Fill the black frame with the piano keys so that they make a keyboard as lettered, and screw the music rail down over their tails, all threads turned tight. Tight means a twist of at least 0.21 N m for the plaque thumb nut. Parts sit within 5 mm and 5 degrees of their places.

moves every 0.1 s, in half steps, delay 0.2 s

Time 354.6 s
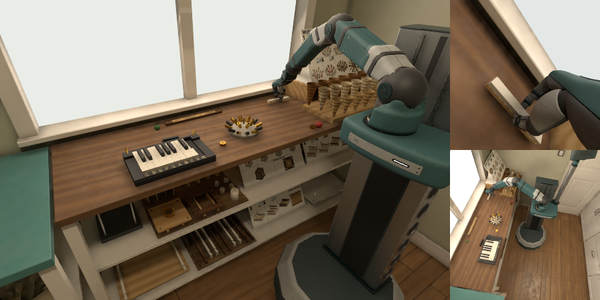C531 R573634601518598511451499587004t515533624i516560625m507544568e600531501

R500460500m500500497
R500478500
hold
Rt500509498m500501498
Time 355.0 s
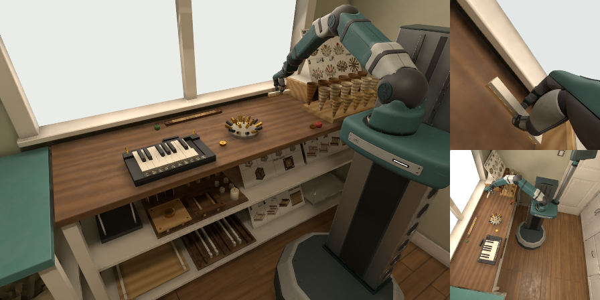C531 R573624601518598511451499587004t515533624i516560625m507544565e601526499

hold
R500496500
R499478497499502502500
R495456492495506504500
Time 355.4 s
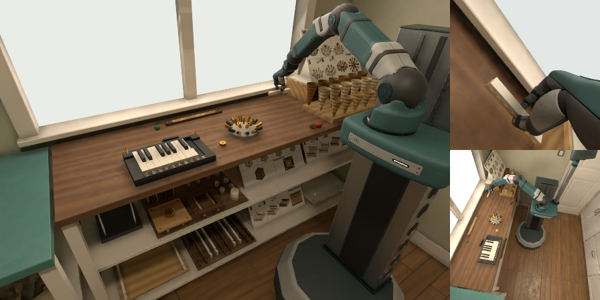C531 R573624601518598511451500587004t515533624i516560625m507545563e601526499

R485442474487514509500
R477438457480522516500
R470454446475530517500
R467478439472534518500
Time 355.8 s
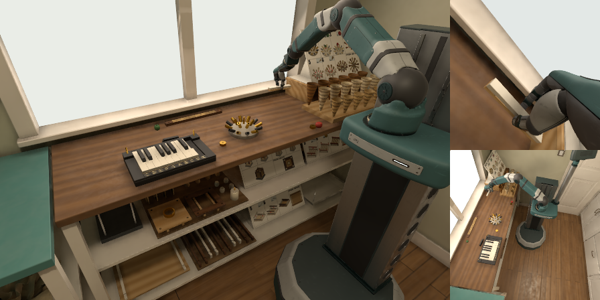C531 R571614597513599503457503590004t515533624i516560625m507545562e600518495

R464492437472536518500
R462498436470538517500
R463500434470540514500
R463502434471540512500
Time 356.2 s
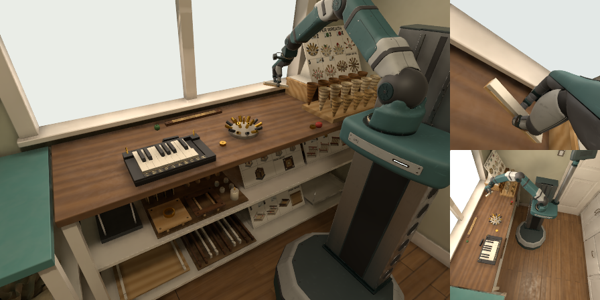C531 R563610583497598482480517597004t514533624i516560625m507545562e598512490

R464500433473540509500
R463500432472540506500
R461500431472540504500
R459502430473540502500
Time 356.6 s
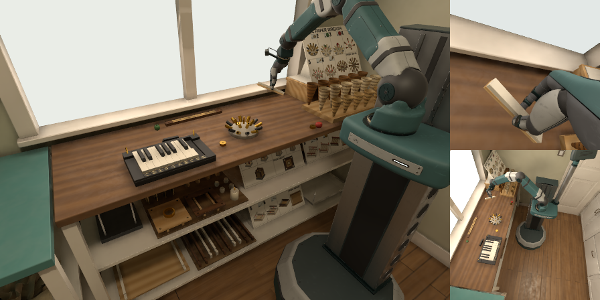C531 R555610568480592465507537593004t514533624i516560625m507545562e595508486

R460502428474542500500
R460500425474542496500
R458500424475542494500
R455500425476542490500
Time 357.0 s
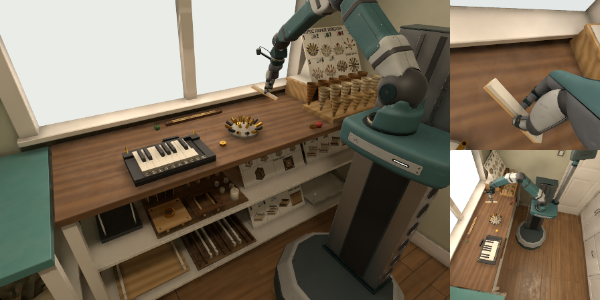C531 R546610552467584456534554577004t514533624i516560625m507545562e590505482

R455500422478542486500
R456500420480542483500t502510497
R455500417481540481500
R455500417483540478500
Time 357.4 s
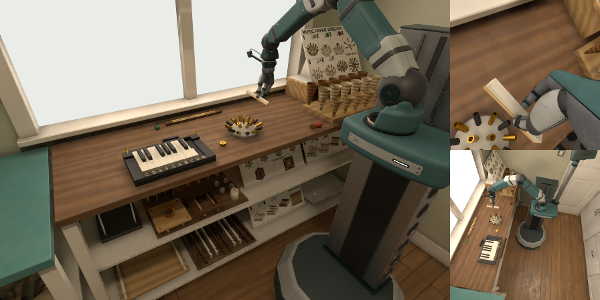C531 R536610534459579455560561552004t514533624i516560625m507545562e584504477

R453498416487538473500
R451498417489536469500
R451498417492536467500
R451498417498534466500
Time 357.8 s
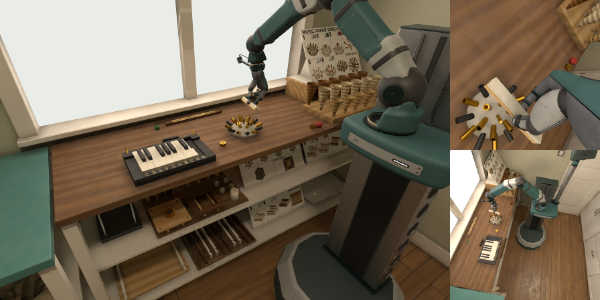C531 R525609516460582458582552523004t515533624i516560625m507545562e575506471

R451500417501532465500
R451498417505530463500
R451498420507528462500
R454500424512524463500
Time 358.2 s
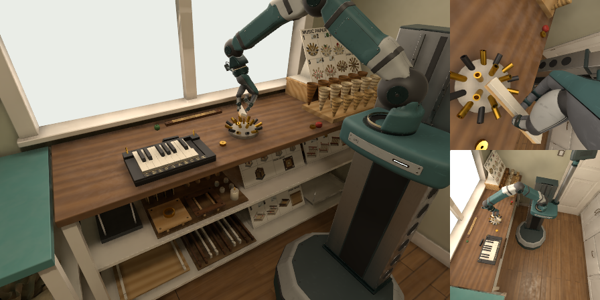C531 R515609497473590467596528500004t515533624i516560625m507545562e563511464

R463500439512518470500
R473500457509514478500
R487500480506508487500
hold
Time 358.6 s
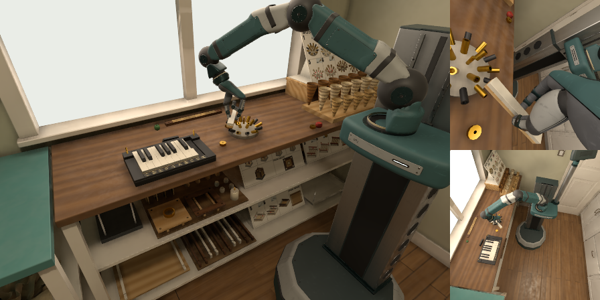C531 R506609482492597478599504485004t515533624i516560625m507545562e553520457

R502500504
hold
hold
hold
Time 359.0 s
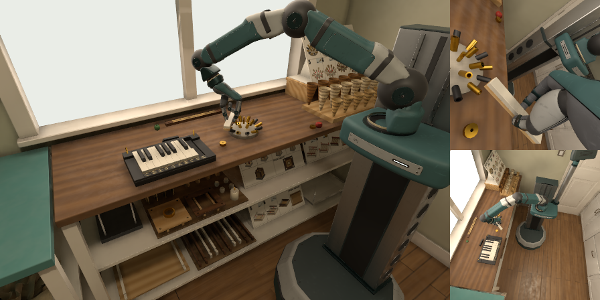C531 R505609480496598480598501482004t515533624i516560625m507545562e552521457

B497500500
B488500500
B475500500
B463500500
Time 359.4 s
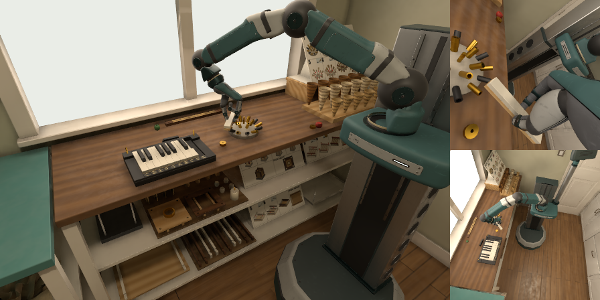C531 R506610481496598480598501482004t515533624i516560625m507545562e554521458

B453500500
B445500500
B439500500
B437500500
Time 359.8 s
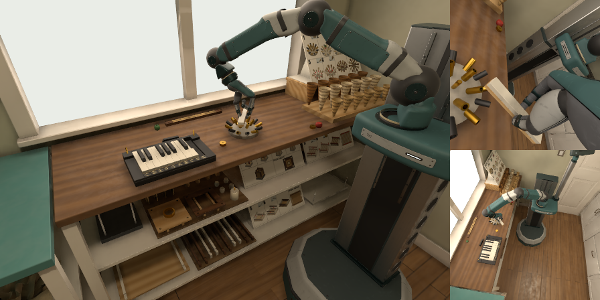C531 R523610491496598480598501482004t515533624i516560625m507545562e570521468

B438500500
B442500500
B448500500
B457500501
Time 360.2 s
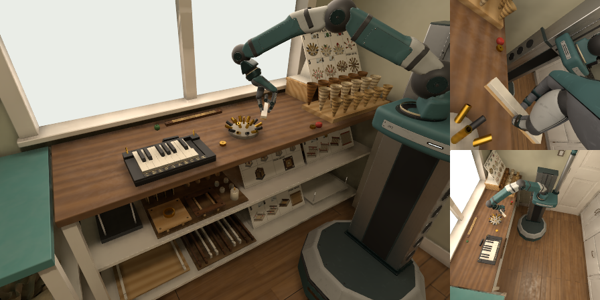C531 R546609505495598480598501482004t515533624i516560625m507545562e593521482

B468500501
B481500500
hold
hold
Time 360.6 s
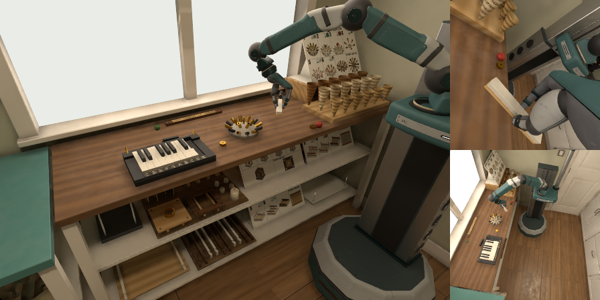C531 R559609513495598480598501483004t515533624i516560625m507545562e606521489

hold
hold
hold
hold
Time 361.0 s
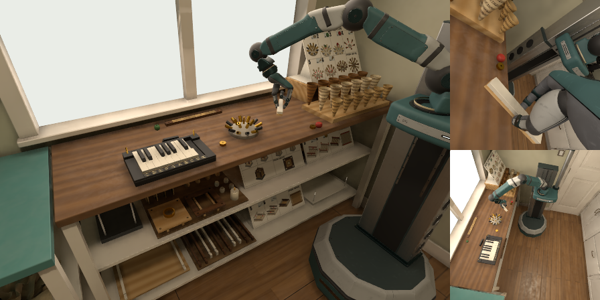C531 R559609513495598480598501483004t515533624i516560625m507545562e606521489

R501524498
R504548500502502501500
R504564500
R504568500502502501500
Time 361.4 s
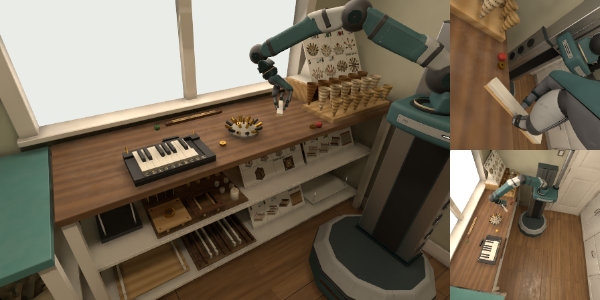C531 R559615513495598480598501482004t515533624i516560625m507545562e605523490

R503560499
R500546500
R500526500
hold
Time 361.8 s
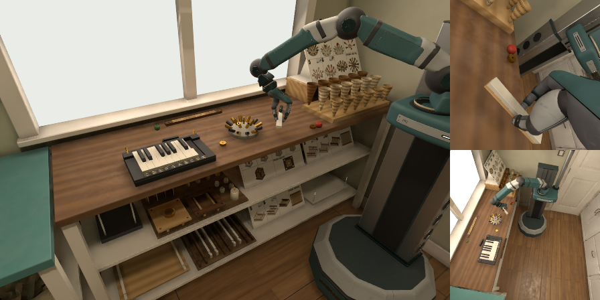C531 R560628513495598481598502481004t515533624i516560625m507545562e602529491

hold
hold
R500524500501500503500t500510497i502491497
R499546502
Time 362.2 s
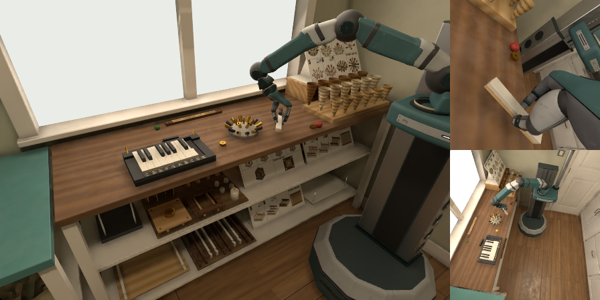C531 R560629513495598481598502481004t515533624i516560625m507545562e602530491

R499546502
R500534500t501507498i501493498
R500518500t501502499i500498499
R500506500t500499500i499501500
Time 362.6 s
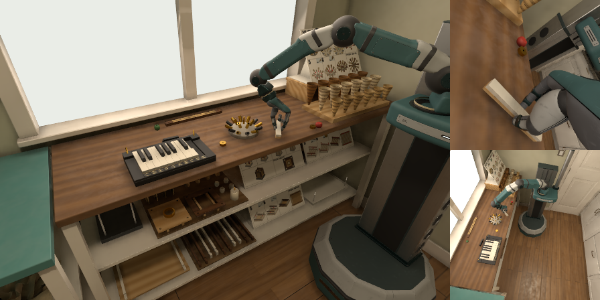C531 R560638513494598481598503481004t514533624i516560625m507545562e601535492

Rt500497500i499503500
Rt500495500i499505500
Rt501493500i500508500m500499505
Ri500506500m500499504
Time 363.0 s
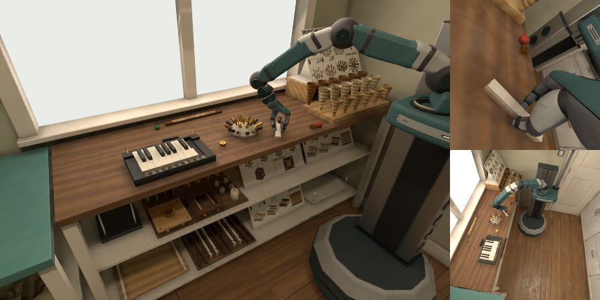C531 R560639513493598481598503481009t514530624i515563625m507545562e600536492

Rt501497500i500503500m499499508
R500496500m499500506
R500484500m500500503
R500468500t500494500i500506500m500500502
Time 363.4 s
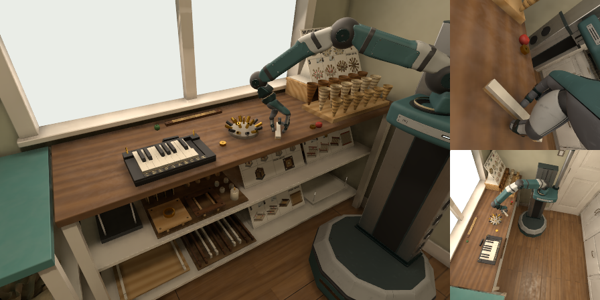C531 R560638513493598481598503481016t515525624i515569625m506544570e600535492

R501448498t500482500i500518500m500500502
R501432498t500481500i500519500
R500426500m500500503
R500428500
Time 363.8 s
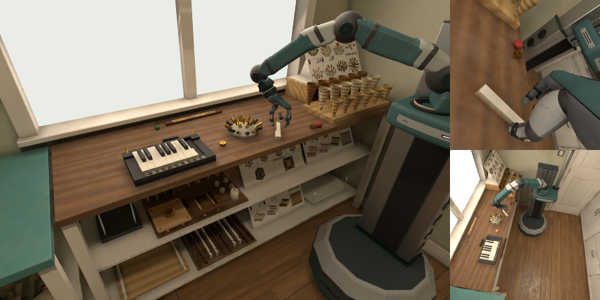C531 R560628513493598481598503481037t515512624i515583626m506544572e603528491

R500440500
R500456500
R500476500
hold
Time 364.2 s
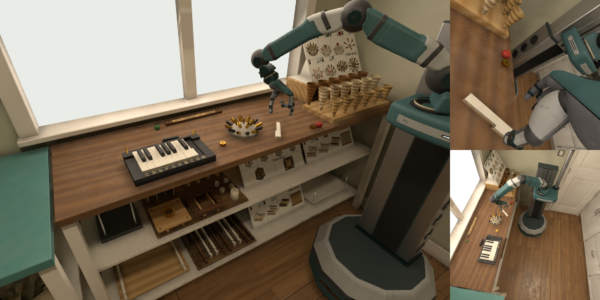C531 R560614513493598482598503481046t515505624i515588625m506544574e606521490

hold
R500500500
hold
B505500500
B513500500
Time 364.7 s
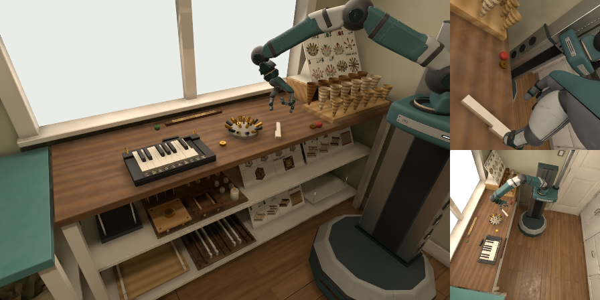C531 R560614513493598481598503481046t515505624i515588625m506544574e606521490

B523500500
B532500500
B541500500
B549500500
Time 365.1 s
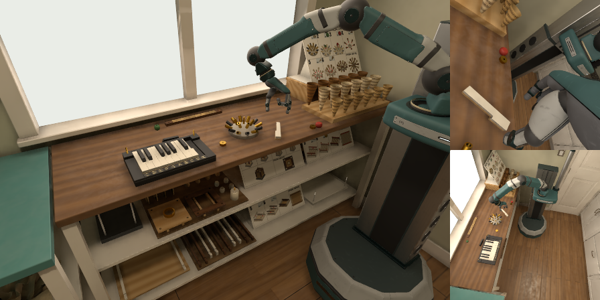C531 R552613508493598481598503481046t515505624i515588625m506544574e598521485

B555500500
B560500500
B564500499
B567500499
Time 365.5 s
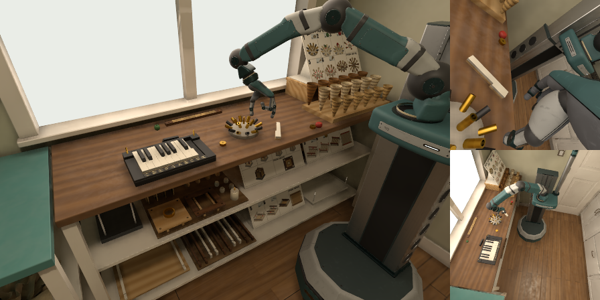C531 R532613496493598481598503481046t515505624i515588625m506544574e578521473

B568500500
B568500500
B567500500
B564500500
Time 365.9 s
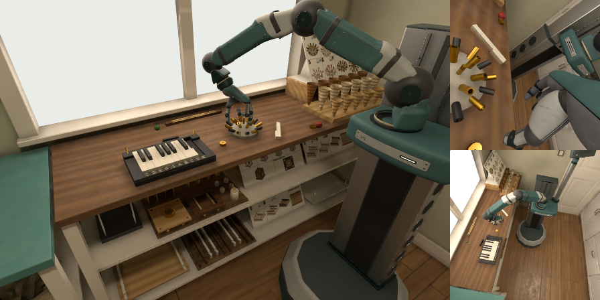C531 R507614481493598481598503481046t515505624i515588625m506544574e553521457

B559500500
B554500500
B548500500
B540500500
